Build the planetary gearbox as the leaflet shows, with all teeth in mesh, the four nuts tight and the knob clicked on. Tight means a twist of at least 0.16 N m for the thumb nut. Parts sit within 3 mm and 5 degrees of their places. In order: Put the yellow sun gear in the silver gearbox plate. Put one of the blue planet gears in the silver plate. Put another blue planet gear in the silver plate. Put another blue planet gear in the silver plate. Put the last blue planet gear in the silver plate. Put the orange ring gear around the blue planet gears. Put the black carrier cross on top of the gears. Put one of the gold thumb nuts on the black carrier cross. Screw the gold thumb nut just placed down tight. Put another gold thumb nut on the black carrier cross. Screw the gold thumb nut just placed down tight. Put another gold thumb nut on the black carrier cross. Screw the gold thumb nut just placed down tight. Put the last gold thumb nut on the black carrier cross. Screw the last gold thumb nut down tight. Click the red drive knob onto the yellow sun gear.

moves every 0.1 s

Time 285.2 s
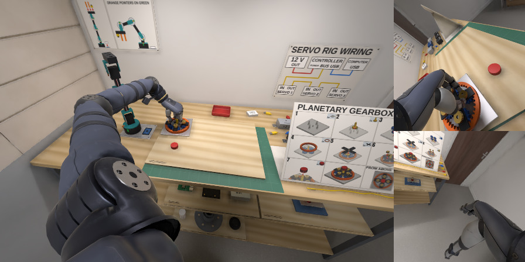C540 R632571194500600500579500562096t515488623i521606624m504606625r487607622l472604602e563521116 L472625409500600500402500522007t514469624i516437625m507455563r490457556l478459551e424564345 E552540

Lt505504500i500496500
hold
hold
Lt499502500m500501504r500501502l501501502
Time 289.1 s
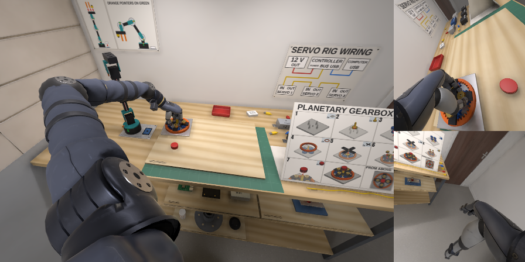C540 R632571194500600500579500562096t515488623i521606624m504606625r487607622l472604602e563521117 L472625408500600500404500473006t520468623i515438625m506457565r490459558l479460552e416549339 E552540

Lt495482494m500499498r500499499l500499499
L499500502500501500500
L499500502500511500500
L499500503500523500500t494482494r499498499
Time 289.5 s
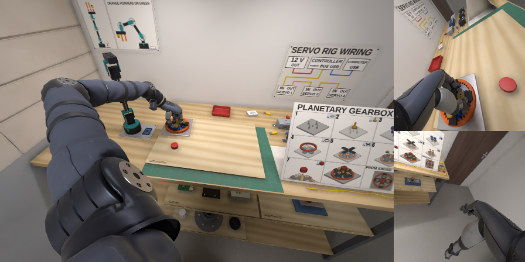C540 R632571194500600500579500562096t515488623i521606624m504606625r487607622l472604602e563521117 L472625409500600499402500480006t519468624i515438625m506455562r490458556l478459551e416551340 E552540

L499500503500520500500
L499500502500509500500
hold
hold
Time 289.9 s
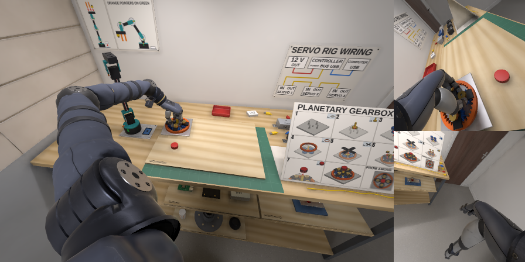C540 R632571194500600500579500562096t515488623i521606624m504606625r487607622l472604602e563521117 L472625409500600499400500497007t518469624i515438625m506455562r489457556l478458551e419556342 E552540

Lt496485495i504519493
Lt498493498i501508498
Lt500501500i500499500
Lt500502500i499498500
Lt500503500i500497500
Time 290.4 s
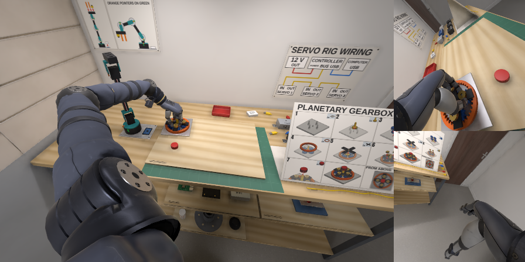C540 R632571194500600500579500562096t515488623i521606624m504606625r487607622l472604602e563521117 L471625409500600500400500497009t518470624i515436626m506455562r489457556l478459551e419556342 E552540

Lt500504500i500497500
Lt499507500i500492499m500501504r500502504l500500502
Lt498506500i500494499r500501504l500501503
Li500496500m500502508r500502507l501502506
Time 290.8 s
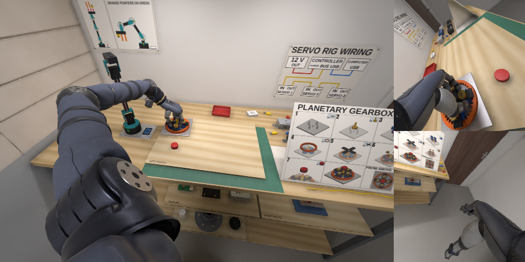C540 R632571194500600500579500562096t515488623i521606624m504606625r487607622l472604602e563521117 L471625409500600500400500497018t517476624i515429625m506456565r490458559l478459553e419556342 E552540

Lt498502500m500501507r500500504
Lm500500506r500500503l500500503
Lm500499504r500500502l500500502
L500499500m500499502r500500502
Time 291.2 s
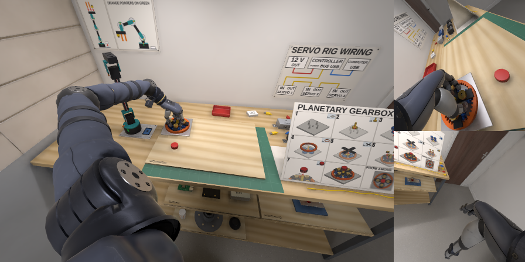C540 R632571194500600500579500562096t515488623i521606624m504606625r487607622l472604602e563521117 L471625409500600500400500497020t515478624i515428625m507457573r490459563l478460557e419556342 E552540

L500491500
L500480499r500500501l501500501
L501470492r500501501
L501466484
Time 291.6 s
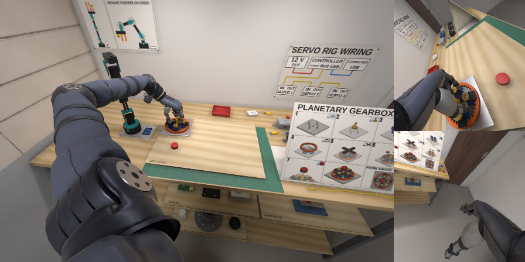C540 R632571194500600500579500562096t515488623i521606624m504606625r487607622l472604602e563521116 L472617408500600500400500497021t515478624i515428625m507457574r490459565l479461559e417552340 E552540

L502474475500501500500r500501501
L503488469
L502497477
L501500490
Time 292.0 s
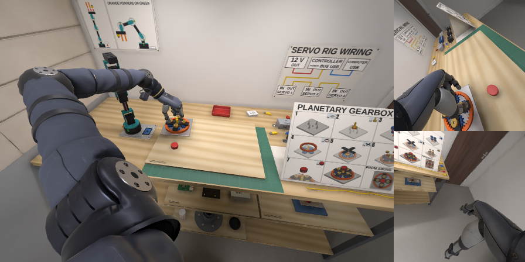C540 R632571194500600500579500562096t515488623i521606624m504606625r487607622l472604602e563521117 L472610398500600500400500498021t515478624i515428625m507457574r490460566l479460559e412541334 E552540

hold
hold
hold
Lt500503501i500497501m500500503
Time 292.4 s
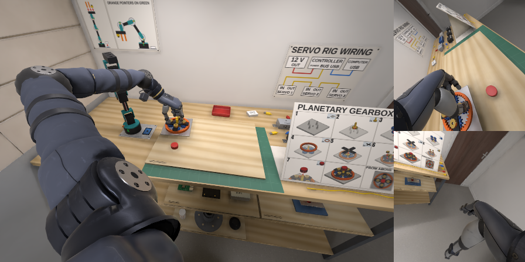C540 R632571194500600500579500562096t515488623i521606624m504606625r487607622l472604602e563521117 L473611397500600500400500498021t515478624i515428625m507457574r490460566l479460559e412541334 E552540

Lt499511502i501487502m499500516
Lt500523501i503476500m498483538
Lt500528499i506476499m497455547
Lt500523497i506481497m499446533
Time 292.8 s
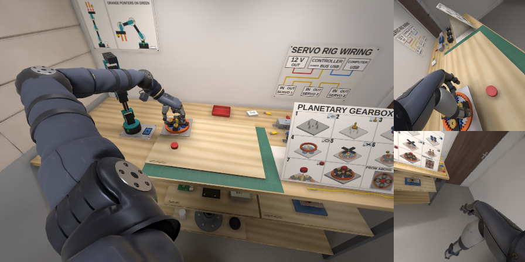C540 R632571194500600500579500562096t515488623i521606624m504606625r487607622l472604602e563521117 L473611397500600500400500498061t515500626i518405627m504441613r490460566l479460559e412541334 E552540

Li506489497m502454512
Li503494499m503475501
Lm502489499
hold
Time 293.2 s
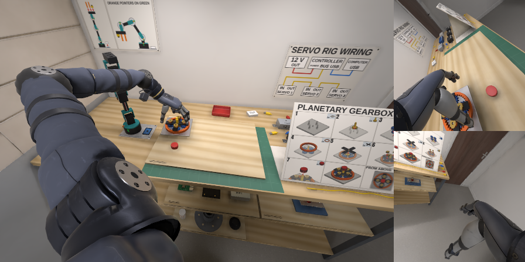C540 R632571194500600500579500562096t515488623i521606624m504606625r487607622l472604602e563521117 L473611397500600500400500498096t515512623i523394624m506394626r490460566l479460559e412541334 E552540

hold
hold
hold
L500500491500497500500t500496501i500503501m500502500
L500501480500493500500t500485501i500515501m500511500
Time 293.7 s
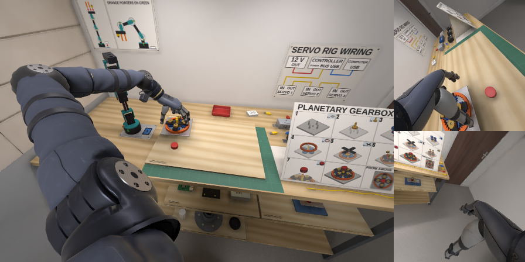C540 R632571194500600500579500562096t515488623i521606624m504606625r487607622l472604602e563521116 L473611396500600500400500497096t515511623i523394624m506394625r490460566l479460559e411540333 E552540

L500503470500488500500t500484501i500516501m500513500
L501508465500485500500t500487500i500513500m500512500e488475476
L501518469500485500500t500488500i500512500m500512500e488488481
L501526477500488500500t500493500i500506500m500512500e492499490
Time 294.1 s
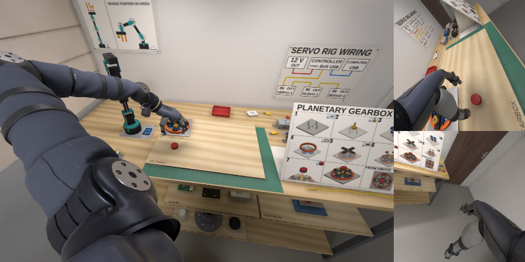C540 R632572195500600500579500562096t515488623i521606624m504606625r487607622l472604602e563522117 L473617382500600500403500475063t515491624i523415625m506412625r490460566l479460559e407531325 E552540

L501527488t500492500i500505500m500511500e497505499
L500522496500498500500i500504500m500505500e501507504
L500512499t500499500i500501500m499500500
Lt501492500i500505500m500503500r500500499l500500499
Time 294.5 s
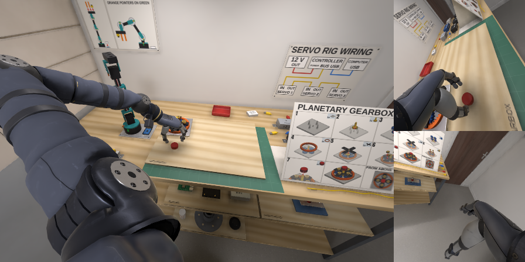C540 R632571194500600500579500562096t515488623i521606624m504606625r487607622l472604602e563521116 L473624379500600500404500471053t515486624i523419625m506418625r490460566l479460559e406533325 E552540

Lt501497500i500502500m500502500r501500500l500501500
Lt501489499i500506500m500507499r500499498l500500499
L500502501t500503500i500499500m501500500r500500501l500500501
L499510501m500499500
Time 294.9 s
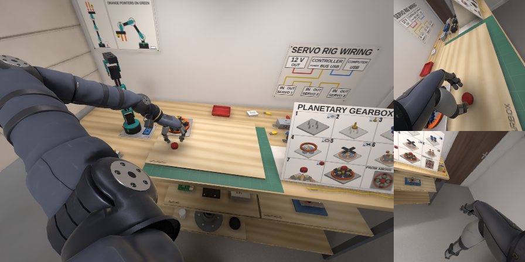C540 R632571194500600500579500562096t515488623i521606624m504606625r487607622l472604602e563521117 L473624380500600500404500472043t516481624i523422625m507423625r490460565l479461559e406533325 E552540

L499517501500501500500
L499518501
L499516500
L499509500t500501500
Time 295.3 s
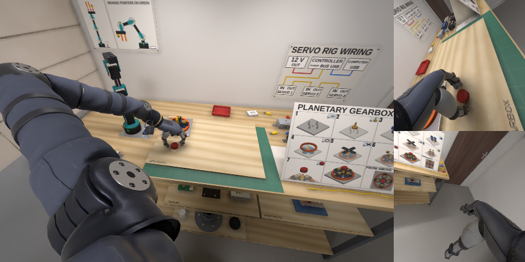C540 R632571194500600500579500562096t515488623i521606624m504606625r487607622l472604602e563521117 L472632380500600500404500472049t515485624i523421625m506421625r490460566l478461560e407537327 E552540

L500503500
hold
hold
Lt500496500i500504500m500504500
Lt500495500i500505500
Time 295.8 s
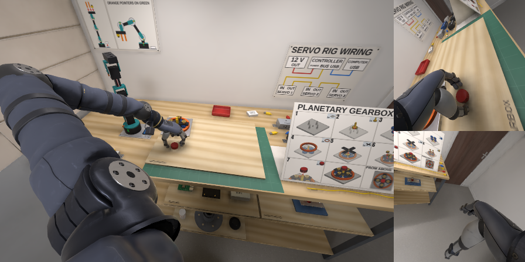C540 R632571194500600500579500562096t515488623i521606624m504606625r487607622l472604602e563521117 L472632380500600500404500472046t515484624i523422625m506423625r490460566l478461560e407538327 E552540

Lt500495500i500505500m500505500
Lt500496500i500505500m500504500
Lt500496500i500505500m500504500
Li500505500m500504500
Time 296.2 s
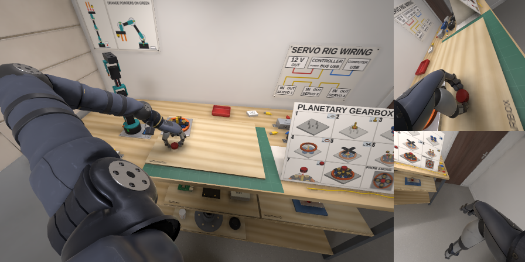C540 R632571194500600500579500562096t515488623i521606624m504606625r487607622l472604602e563521117 L472632380500600500404500472035t515479624i523429625m506428625r490460566l478461560e407538327 E552540

Lt500496500i500505500m500504500
Lt500496500i500505500m500504500
Lt500496500i500505500m500504500
Lt500501500i501500500m500504500
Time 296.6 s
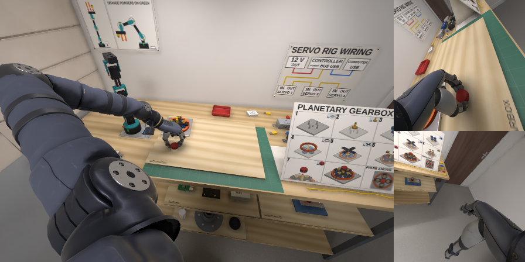C540 R632571194500600500579500562096t515488623i521606624m504606625r487607622l472604602e563521117 L472632380500600500404500472029t515477625i524433626m506433625r490460566l478461560e407538327 E552540

Lt500499500i500501500m501500500
Lt501490498i499505499m500502499r500500499l500500499
Lt501482496i499509498m500505498r500500497l501500497
Lm499506498
